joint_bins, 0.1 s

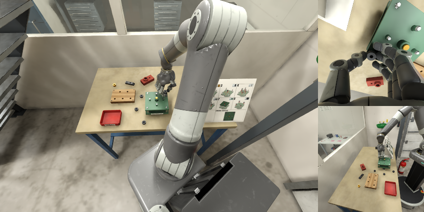R joints 62 26 32 115 -33 52 -110, 456 -276 125, 0 -1 -100, 20 98 0, 22, tips 0 -23 175, 30 14 176, 0 23 179, -30 15 176. Torso joints 816. Base. Head -36 55. Camera -2 114 794, 46 -34 -82, -59 -81 0

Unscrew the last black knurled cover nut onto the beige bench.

133 131 135 127 121 132 89 12 128 128 128 128 128 128 128 128 128 128 128 128 128 128 128 128 128 128
